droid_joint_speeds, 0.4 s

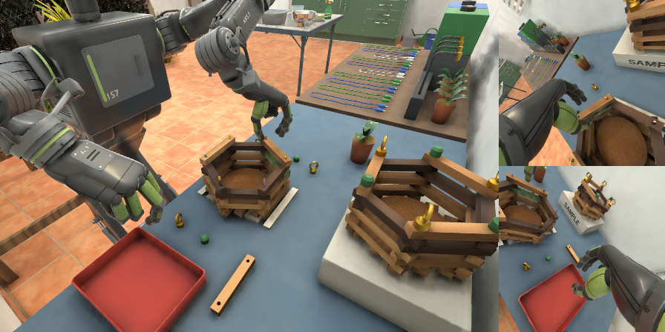R joints 120 72 -110 121 88 -57 22, 445 -252 172, 1 0 -100, 88 48 1, 34, tips 15 22 125, 24 71 126, 6 71 125, -10 40 66, -21 39 60. L joints 114 13 -110 94 86 -102 133, 494 85 160, 0 1 -100, -52 -86 -1, 34, tips 15 -22 124, 23 -71 125, 6 -71 125, -10 -40 66, -22 -39 59. Torso joints 392. Base. Camera 758 -378 482, -45 64 -62, 83 56 -3

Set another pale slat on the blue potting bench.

[-0.02, -0.11, 0.00, -0.03, -0.11, -0.01, 0.20, 0.64, 0.000, 0.000, 0.000, 0.000, 0.000, 0.000, 0.000, 0.000, 0.000, 0.000, 0.000, 0.000, 0.000, 0.000, 0.000, -0.04, -0.03, 0.00, -0.05, 0.00, 0.00, 0.05, 0.65, 0.000, 0.000, 0.000, 0.000, 0.000, 0.000, 0.000, 0.000, 0.000, 0.000, 0.000, 0.000, 0.000, 0.000, 0.000, 0.000, 0.000, 0.000, 0.000]
